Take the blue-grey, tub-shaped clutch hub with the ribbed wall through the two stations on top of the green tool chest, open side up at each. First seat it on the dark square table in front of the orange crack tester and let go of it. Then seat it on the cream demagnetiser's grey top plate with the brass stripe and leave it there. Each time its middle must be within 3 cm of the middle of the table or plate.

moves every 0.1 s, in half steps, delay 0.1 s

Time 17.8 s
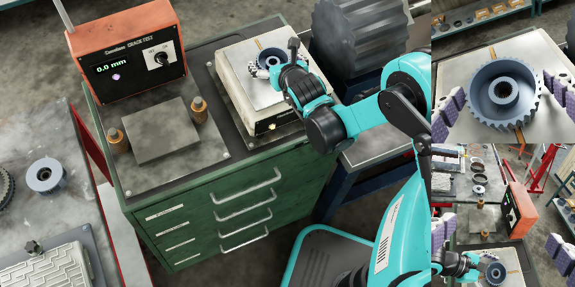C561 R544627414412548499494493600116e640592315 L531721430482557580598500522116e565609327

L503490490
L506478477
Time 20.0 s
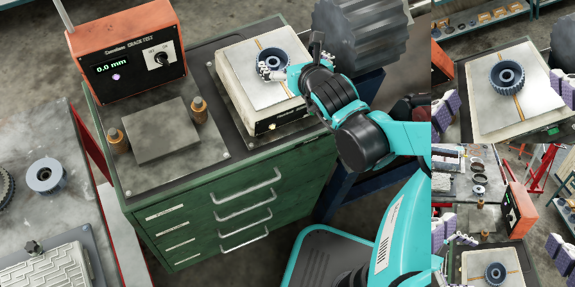C561 R544627414412548499494493600116e640592315 L536692407482557580598500522116e579587293

hold
hold
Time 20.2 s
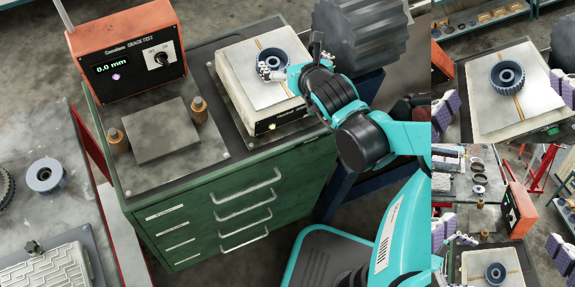C561 R544627414412548499494493600116e640592315 L536692407482557580598500522116e579587293

done
